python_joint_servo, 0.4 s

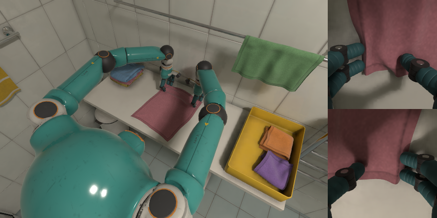R joints 100 18 -83 36 -83 81 -145, 616 -31 878, 0 2 -100, 100 5 0, 42, tips 0 -30 146, 12 29 147, -12 29 147. L joints 95 39 -83 55 -85 80 -141, 618 171 880, 0 0 -100, -100 -6 0, 42, tips 0 30 146, 12 -29 147, -12 -29 147. Torso joints 464. Base. Camera -11 -280 1667, 48 37 -79, 58 -81 -2
right.servo_j([1.744, 0.315, -1.452, 0.634, -1.448, 1.409, -2.528])
right.gripper.move(0.042)
right.move_thumb(0.000, -0.030, 0.146)
right.move_index(0.012, 0.029, 0.147)
right.move_middle(-0.012, 0.029, 0.147)
left.servo_j([1.663, 0.681, -1.442, 0.956, -1.480, 1.396, -2.463])
left.gripper.move(0.042)
left.move_thumb(0.000, 0.030, 0.146)
left.move_index(0.012, -0.029, 0.147)
left.move_middle(-0.012, -0.029, 0.147)
torso.move(0.464)
base.move(0.000, 0.000, 0.000)

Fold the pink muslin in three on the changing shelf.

right.servo_j([1.740, 0.308, -1.453, 0.621, -1.450, 1.406, -2.536])
right.move_thumb(0.000, -0.030, 0.145)
left.servo_j([1.659, 0.677, -1.443, 0.951, -1.482, 1.391, -2.466])
left.move_middle(-0.012, -0.028, 0.147)
